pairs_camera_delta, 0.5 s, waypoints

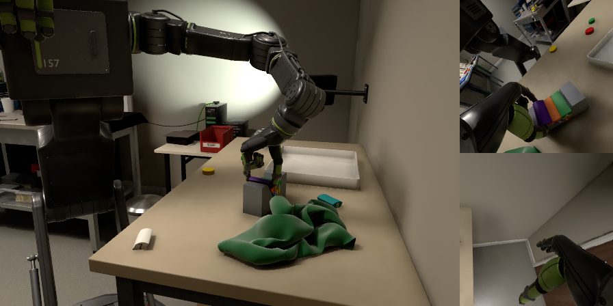R -229 -148 405, 0 97 26, 49 23 -84, 96, tips 15 -12 123, 21 106 124, 4 106 125, -13 107 122, -28 104 102. L 73 61 803, 0 96 26, 85 14 -52, 33, tips 16 -13 124, 15 -79 125, 6 -45 63, -10 -43 56, -22 -42 51. Base. Camera 346, 0 -97 -26

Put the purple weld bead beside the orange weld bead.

R: position x=+0 y=+0 z=+0 | L: position x=-1 y=+5 z=+1 rotation rx=-0.1 ry=+0.0 rz=-0.1 grip=-15 thumb thumb_x=+1 thumb_y=-16 thumb_z=-2 index index_x=+1 index_y=+14 index_z=-2 ring ring_x=+0 ring_y=+0 ring_z=+0 little little_x=+0 little_y=+0 little_z=+0 | base forward=+0 left=+0 turn_left=+0.0
